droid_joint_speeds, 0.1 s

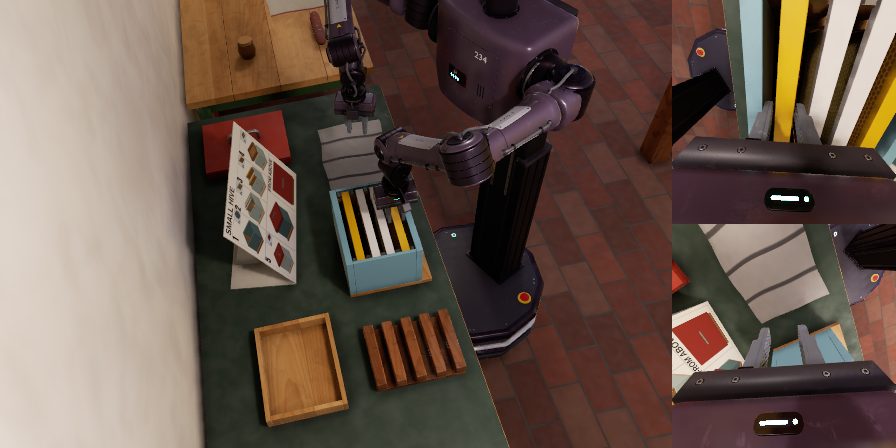R joints 101 81 -118 141 -78 -11 106, 280 -281 243, -1 0 -100, -67 74 0, 35. L joints 95 5 -123 102 -58 -2 69, 364 -9 161, 0 0 -100, 89 -45 0, 27. Torso joints 864. Base. Camera 1013 791 1519, -30 -52 -80, -80 60 -9

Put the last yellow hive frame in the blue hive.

[0.00, 0.00, 0.00, 0.00, 0.00, 0.00, 0.01, 0.68, 0.00, 0.00, 0.00, 0.01, 0.00, 0.00, 0.00, 0.67, 0.000, 0.000, 0.000, 0.00]
